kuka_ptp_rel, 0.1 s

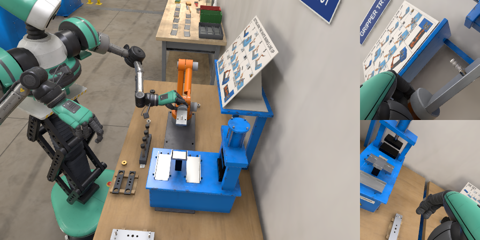R joints 54 55 -23 120 64 -99 30, 454 -238 458, 1 0 -100, 98 20 1, 66, tips 15 6 125, 23 87 126, 6 87 125, -10 40 66, -21 39 59. L joints 47 49 -74 107 -32 -86 89, 567 273 277, 63 49 -60, -60 -18 -78, 6, tips 16 -31 123, 16 -60 124, 6 -45 63, -9 -41 57, -21 -40 52. Torso joints 401. Base. Camera 939 -616 1005, -31 70 -64, 89 45 6

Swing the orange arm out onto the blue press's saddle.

R: PTP_REL {A1 -0.17, A2 0.17, A3 0.19, A4 0.11, A5 0.13, A6 0.08, A7 -0.02}
L: PTP_REL {A1 0.25, A2 -0.25, A3 1.68, A4 1.27, A5 1.24, A6 -0.82, A7 0.54}
L: GRIP(0.0)
L: SET_ring({ring_x -0.9, ring_y -0.7, ring_z -0.4})
L: SET_little({little_x -0.4, little_y -1.0, little_z -0.8})
